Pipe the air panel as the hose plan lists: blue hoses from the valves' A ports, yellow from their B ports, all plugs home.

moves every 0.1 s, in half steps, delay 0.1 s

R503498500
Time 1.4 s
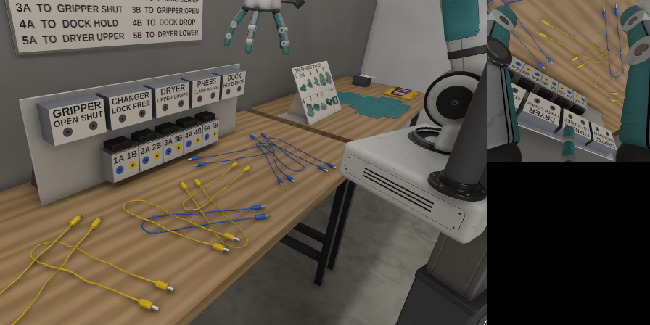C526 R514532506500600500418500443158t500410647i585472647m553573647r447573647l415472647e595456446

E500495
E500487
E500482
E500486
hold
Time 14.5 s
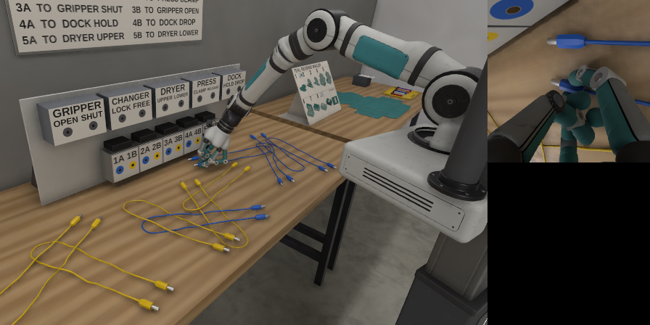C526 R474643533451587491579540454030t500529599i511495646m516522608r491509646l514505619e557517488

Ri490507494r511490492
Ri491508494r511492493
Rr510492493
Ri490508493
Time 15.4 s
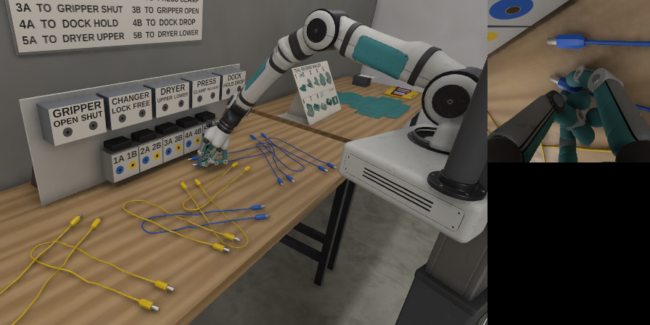C526 R474643533451587491579540454030t500529599i511494646m516522608r491508646l514505619e557517488

R504474498499498502500
R507462495500496500500
R520456486502492501500
R540462469500490500500
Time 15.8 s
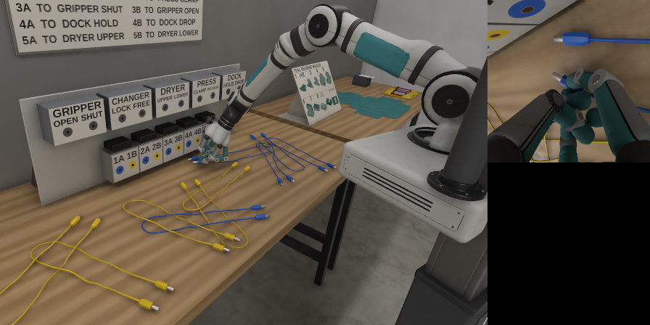C526 R475637532451587490580540456028t500529599i510496645m516522608r493508645l514505619e559510487

R554476459500492500500
R559490453500492500500
R560498451500490500500
R560498451500490500500
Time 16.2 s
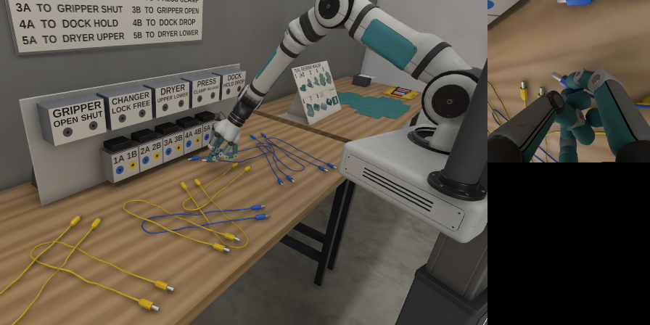C526 R486633523452587487583541462029t500529599i510496645m516522608r493508645l514505619e563499484

R562500453498492499500
R560504454498492499500
R548520462499490502500
R533536473499490502500
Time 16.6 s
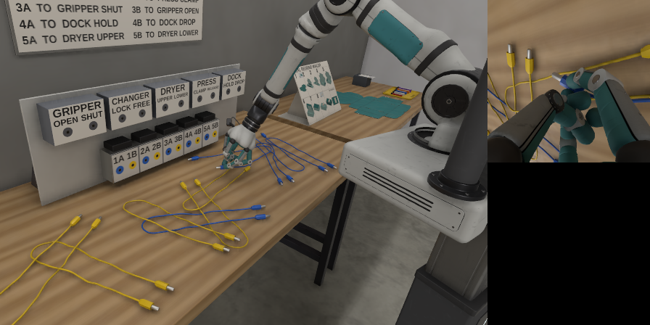C526 R499634513453587484585541467028t500528599i510496645m516522608r493508645l514505618e567494483

R517540486498492499500
R507530495
R503514500500498500500
hold
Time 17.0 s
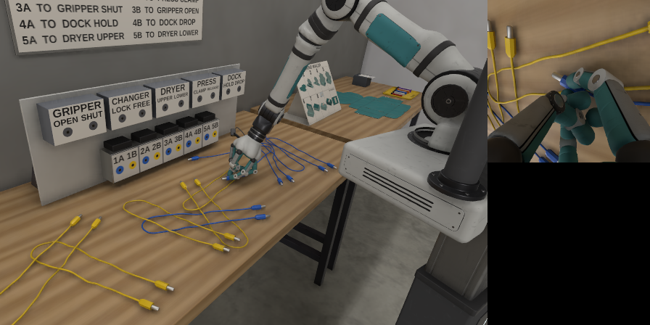C526 R502642510454587481587540471029t500529598i509496645m516522608r493507645l514505619e565498486

hold
hold
Ri510497500r494508500
hold
Rr494508500
